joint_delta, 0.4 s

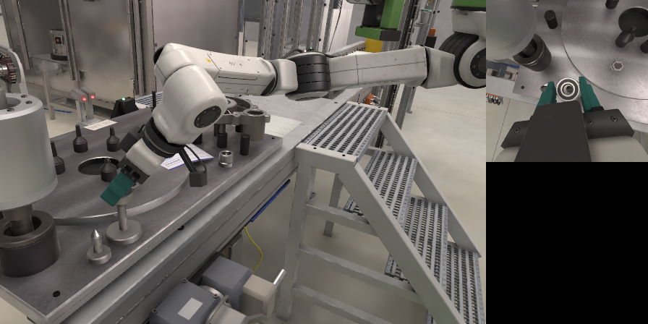R joints -73 79 -69 53 -144 78 -123, 275 762 269, 26 57 -78, 91 -41 0, 46. Torso joints 391. Camera -292 716 587, 86 -27 -43, -28 -96 6

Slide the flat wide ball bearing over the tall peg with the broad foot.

R497480460480504455522487
